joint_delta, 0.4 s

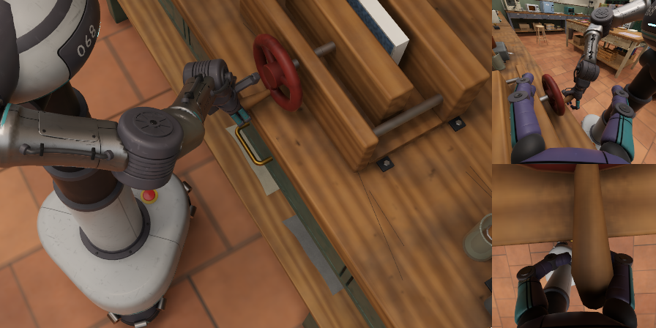R joints 73 -10 59 73 -120 -46 149, 303 115 -14, 25 27 -93, 71 -71 -1, 5, tips 0 -8 84, 8 8 85, -8 8 85. L joints 133 33 -30 99 -125 95 110, 285 247 237, 15 -97 -20, -99 -15 0, 83, tips 0 50 96, 8 -49 97, -8 -49 97. Torso joints 422. Camera 433 -424 999, -8 39 -92, 97 25 2

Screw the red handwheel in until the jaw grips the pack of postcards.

R537481616613497360552499t500500500i500499500m500500501 L499500501501500499499500
